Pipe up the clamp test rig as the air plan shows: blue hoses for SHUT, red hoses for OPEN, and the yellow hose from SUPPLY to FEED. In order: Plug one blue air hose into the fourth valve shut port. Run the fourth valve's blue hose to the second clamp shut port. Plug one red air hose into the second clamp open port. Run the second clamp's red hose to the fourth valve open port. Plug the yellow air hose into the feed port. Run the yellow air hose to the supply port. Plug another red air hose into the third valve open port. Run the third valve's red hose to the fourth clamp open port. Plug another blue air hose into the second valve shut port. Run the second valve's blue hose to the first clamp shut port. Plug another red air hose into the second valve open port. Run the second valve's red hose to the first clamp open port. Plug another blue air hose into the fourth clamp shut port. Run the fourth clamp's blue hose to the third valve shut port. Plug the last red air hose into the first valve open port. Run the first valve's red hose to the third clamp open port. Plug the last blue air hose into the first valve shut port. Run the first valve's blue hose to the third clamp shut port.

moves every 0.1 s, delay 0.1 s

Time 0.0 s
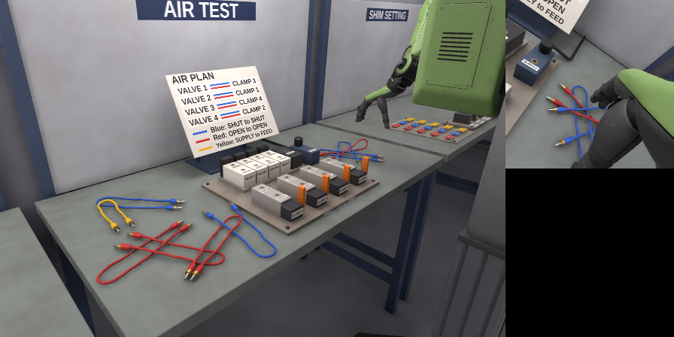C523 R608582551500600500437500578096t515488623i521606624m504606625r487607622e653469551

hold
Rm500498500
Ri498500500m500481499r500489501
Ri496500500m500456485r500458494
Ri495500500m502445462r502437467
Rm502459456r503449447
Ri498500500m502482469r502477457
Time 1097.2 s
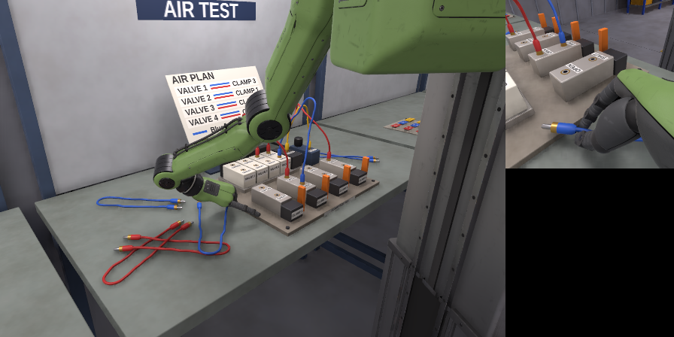C523 R483619468514579559598499478000t519537625i521556626m506533591r483645597e510546431

R500493497501499501500
R500494497501499501500
R500496498501500501500
R500497499
R500498499
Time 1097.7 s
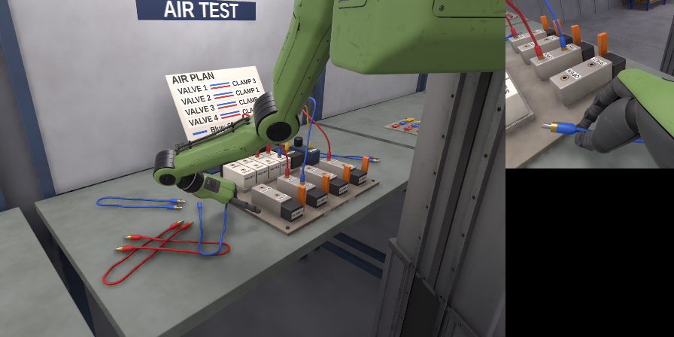C523 R483616467512578561598501480000t519537625i521556626m506533591r483645597e514547432

hold
hold
hold
hold
hold
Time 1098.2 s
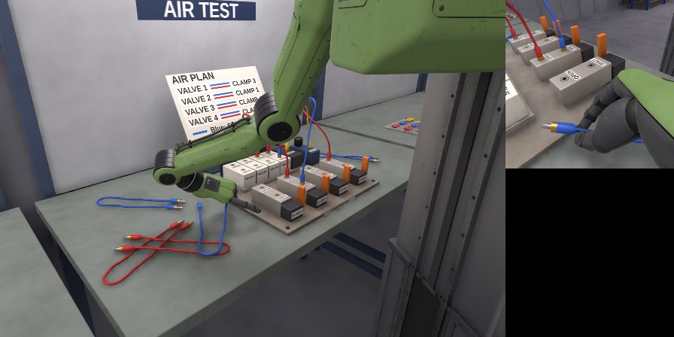C523 R483615466512578561598501480000t519537625i521556626m506533591r483645597e514547432

hold
Rr500498503
Rr502487512
Rr503487512
Rr503486511
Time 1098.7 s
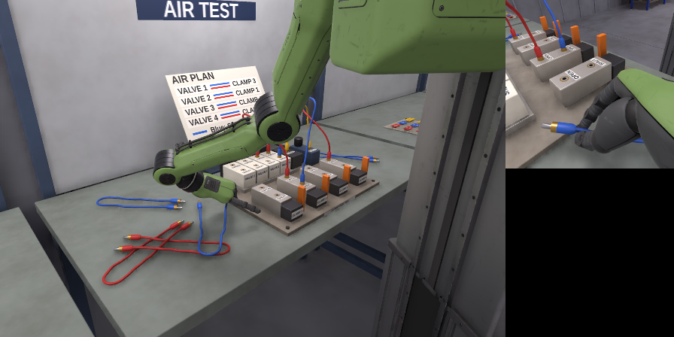C523 R483615466512578561598501480000t519537625i521556626m506533591r483641602e514547432

Rr501485510
Rr497484509
Rr494483508
Rr496483506
Rr499483505
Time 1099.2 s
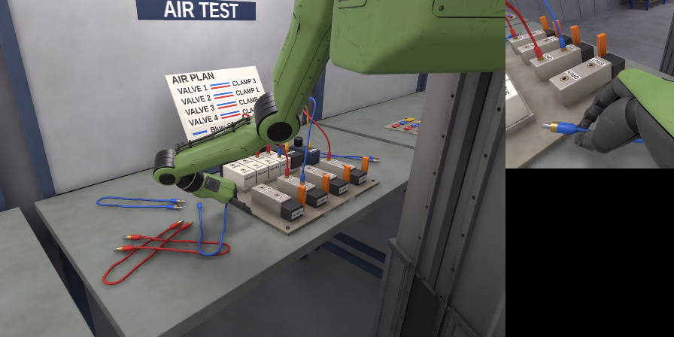C523 R483615466512578561598501480000t519537625i521556626m506533591r482616619e514547432

Rr502483504
Rr502483503
Rr502483501
Rr502483500
Rr502483499
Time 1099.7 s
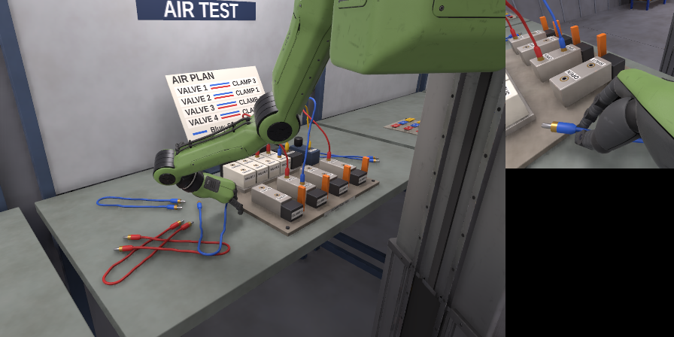C523 R483615466512578561598501480000t520538625i521556626m506533591r483588625e514547432

Rr502484498
Rr502484497
Rr503484495
Rr503485494
Rr502485493
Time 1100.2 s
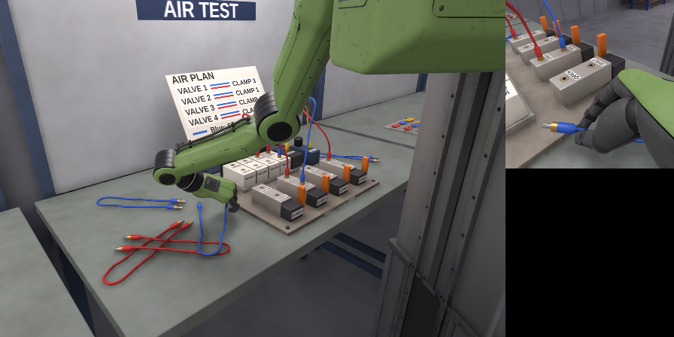C523 R483615466512578561598501480000t520538625i521557626m506533591r486562621e514547432

Rr502487493
hold
hold
hold
hold
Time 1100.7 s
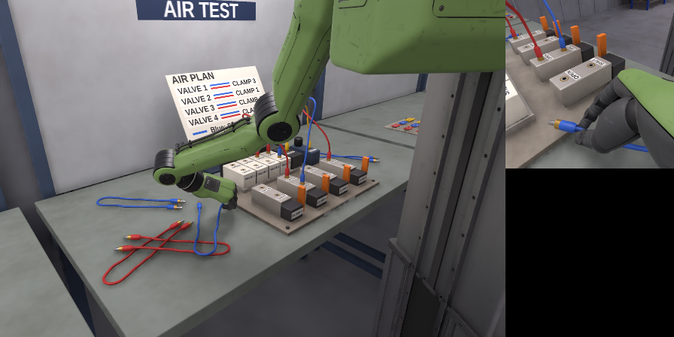C523 R483615466512578561598501480000t520538625i521557626m506533591r489546613e514547432

Rr498509506
Rr498514507
Rr498515507
Rr499511503
hold
